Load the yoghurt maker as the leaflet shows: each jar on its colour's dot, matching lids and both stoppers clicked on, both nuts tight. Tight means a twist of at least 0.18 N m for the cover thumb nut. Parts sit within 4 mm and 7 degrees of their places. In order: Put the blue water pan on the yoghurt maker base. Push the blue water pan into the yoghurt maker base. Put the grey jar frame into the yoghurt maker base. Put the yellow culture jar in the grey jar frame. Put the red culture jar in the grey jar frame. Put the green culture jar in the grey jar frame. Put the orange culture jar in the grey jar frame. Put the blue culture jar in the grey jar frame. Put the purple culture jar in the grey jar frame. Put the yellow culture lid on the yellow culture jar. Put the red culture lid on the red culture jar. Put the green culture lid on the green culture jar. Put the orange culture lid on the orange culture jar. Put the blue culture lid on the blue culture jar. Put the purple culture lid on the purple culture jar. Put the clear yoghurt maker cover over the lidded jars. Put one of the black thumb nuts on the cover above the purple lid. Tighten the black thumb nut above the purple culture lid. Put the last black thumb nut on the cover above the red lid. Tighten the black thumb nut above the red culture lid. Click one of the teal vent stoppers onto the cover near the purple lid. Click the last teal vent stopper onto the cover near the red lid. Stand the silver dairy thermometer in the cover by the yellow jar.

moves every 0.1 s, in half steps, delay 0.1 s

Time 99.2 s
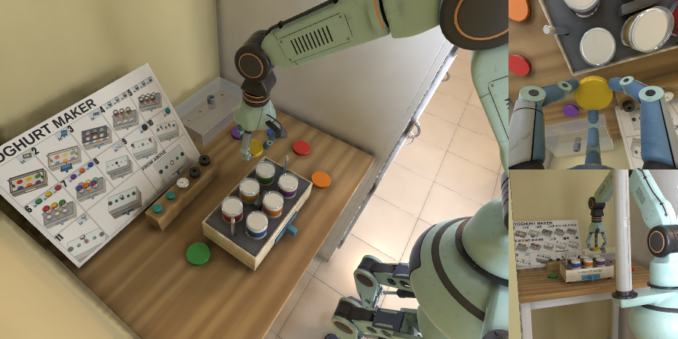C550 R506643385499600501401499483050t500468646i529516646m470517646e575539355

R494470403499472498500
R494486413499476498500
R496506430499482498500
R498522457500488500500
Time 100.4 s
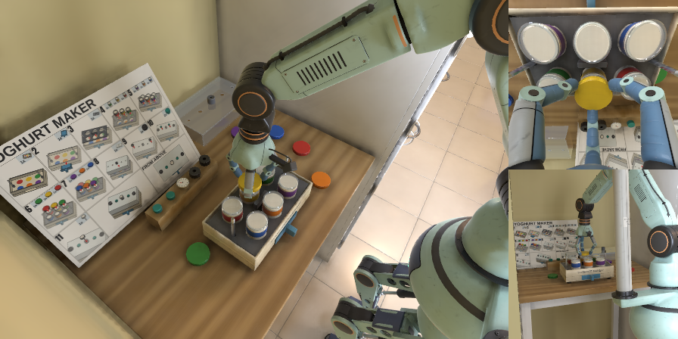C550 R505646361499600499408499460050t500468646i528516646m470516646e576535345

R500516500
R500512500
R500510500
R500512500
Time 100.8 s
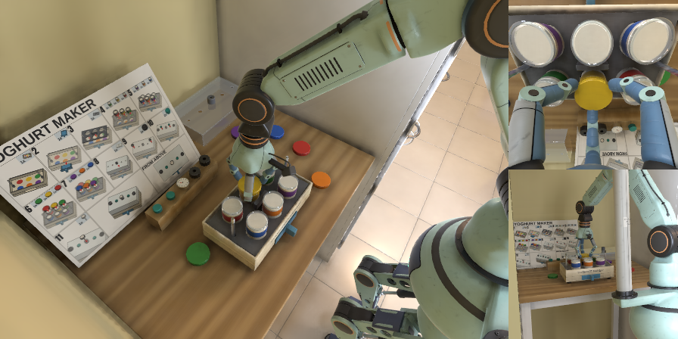C550 R505649361499600499408499460050t500468646i528516646m470516646e575536345

hold
Ri488494496m515493495
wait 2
R500506500t500504499i493497498m507497498
R500504500t500499500i499500500m500500501
R500500500t500498500i502501500m498501500
R500494500t500496500i503502500m497502500
R500482500t500496500i504502500m496502500
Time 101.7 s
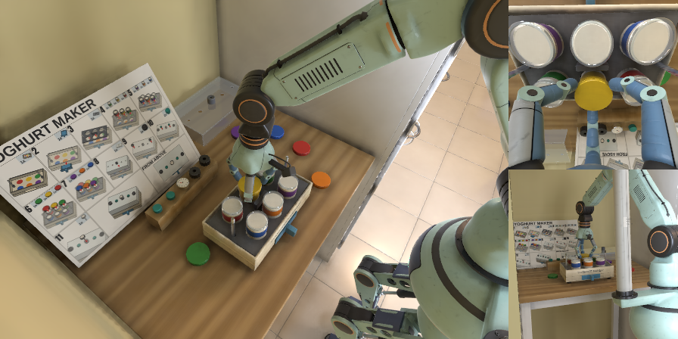C550 R505649361499600499408498460053t500466646i530517645m468517647e575536345

R501466504m498501500
R507456520t500497500i502502500m499501500
R516456544500502500500i502501501
R527476575500506500500t500498501i501501501m499501500
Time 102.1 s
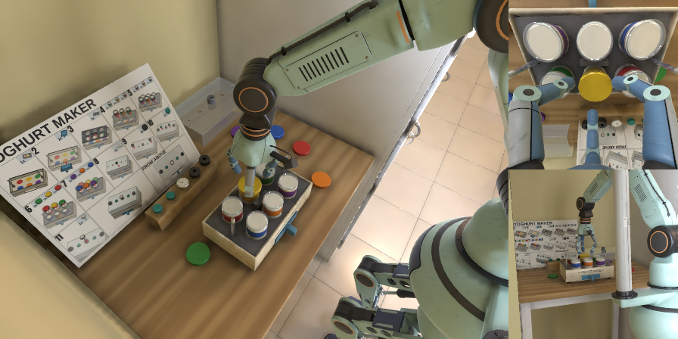C550 R505644362499600499408499460060t500462646i533519646m466519646e578534345

R536502592502506499500t500496501i503502501m497502500
R544514599502506499500
R552518598502506499500m498502500
R558518593502508499500
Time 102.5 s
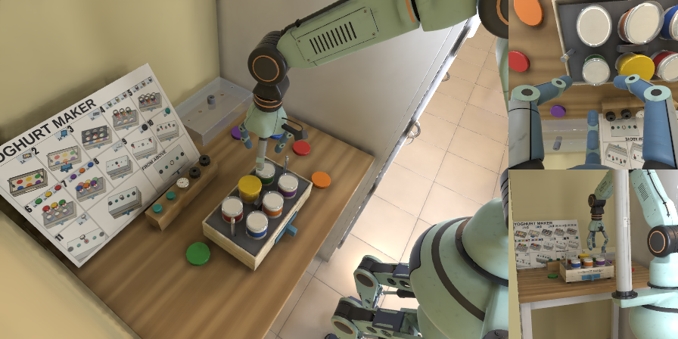C550 R513641381499600499407499464067t500458647i536521647m463520646e582533351

R564518590502508499500
R570522585502508499500
R574526581502508499500
R574536571502506499500
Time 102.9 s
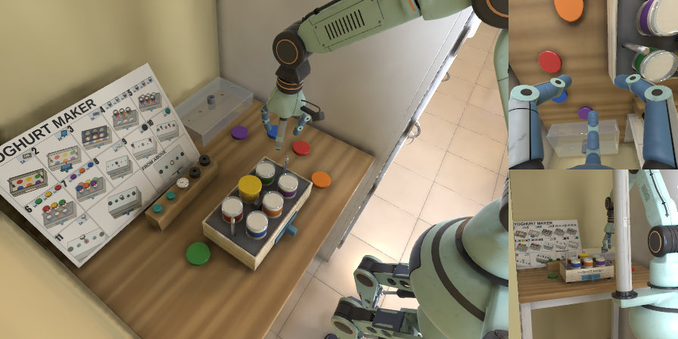C550 R527645401499600499405499470069t500457647i536521647m463521646e586533359

R570552561502506499500
R557570549502506499500
R543582535502506499500
R524570519
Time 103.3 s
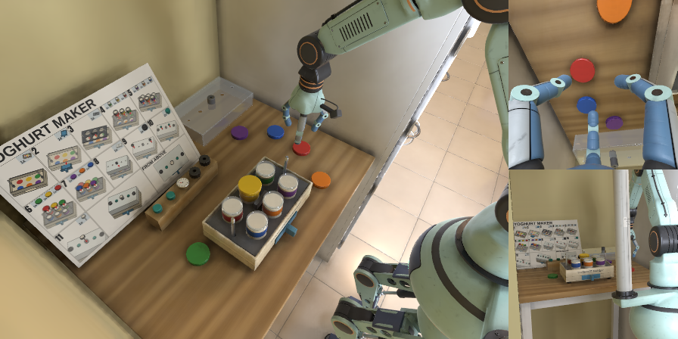C550 R542656415499600499403499474069t500457647i536521647m463521646e587536367

R511548507
R503522500
R500508500500502500500
hold
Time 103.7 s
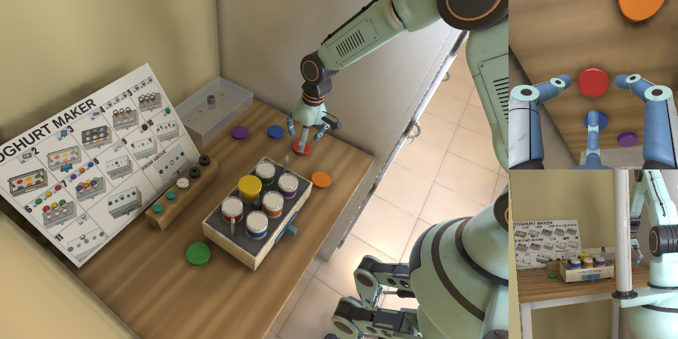C550 R545667417500600500403500476069t500457647i536521647m463521646e585541372

R500500500
R499502498
R500514497
R502528499
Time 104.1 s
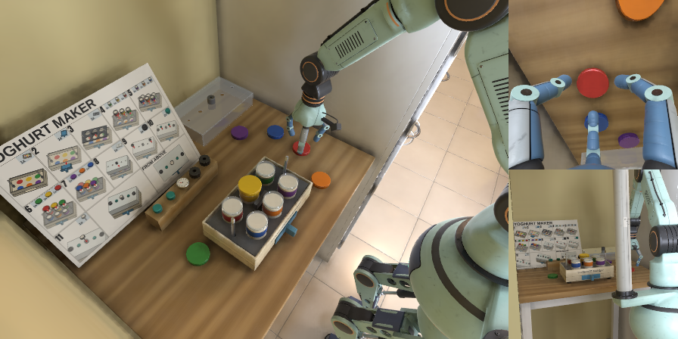C550 R545668417500600500403500477069t500457647i536521647m463521646e585541372

R500536500
R500536500t500506500i495497500m505497500
R500522500t500512500i489494500m510494500
R500508500t500512500m510494500
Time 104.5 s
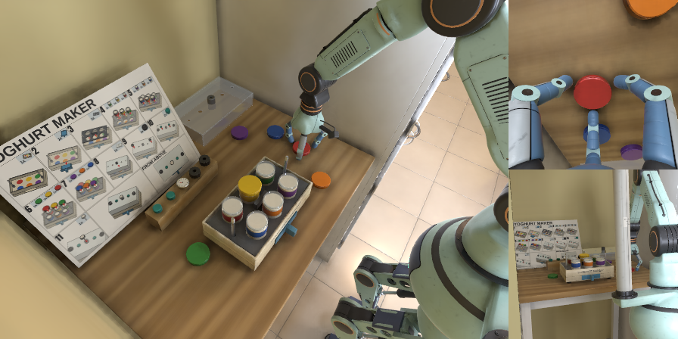C550 R545675417500600500403500477064t500460647i534520646m465520646e582545375

Rt500502500i497498500m502499500
Rt500505498i493495498m506497498
Rt500509497i487492496m511493496
Rt500511496i485492495m513492495
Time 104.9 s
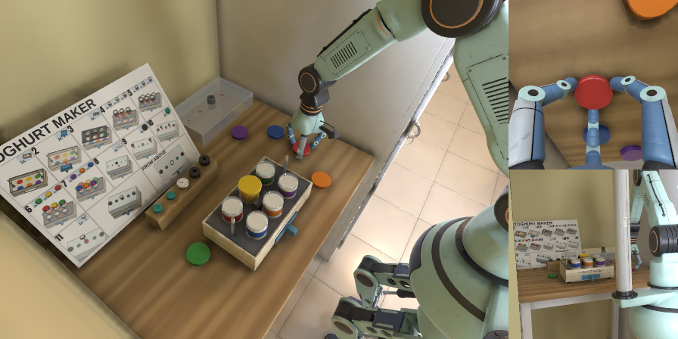C550 R545675417500600499403500477052t500466647i530517646m471517646e582545375

R501502502m512493496
R500488500i487493496
R499468498t500510497i487492496
R492438494
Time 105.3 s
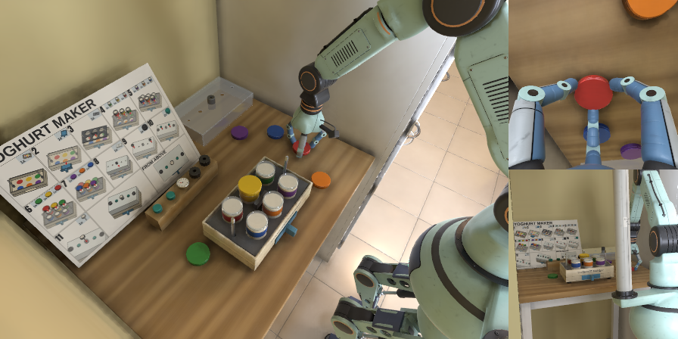C550 R545673417500600499403500477050t500467646i529517646m471517646e582545375

R483416486
R467412473500502500500
R452418459
R442434447499502498500
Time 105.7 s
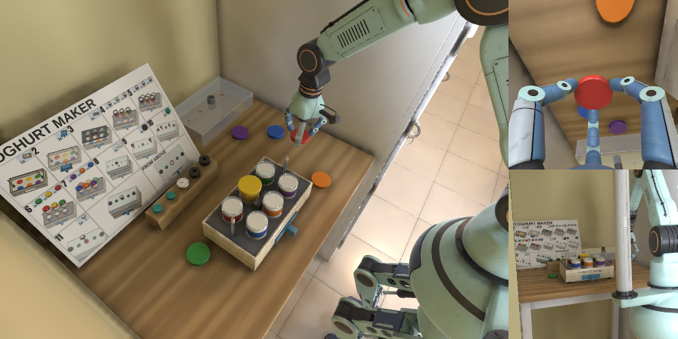C550 R540656413500600500403500477050t500467646i529517646m471517646e587537367

R435448439500504500500
R432460432500504500500
R431470425
R433478421498502501500
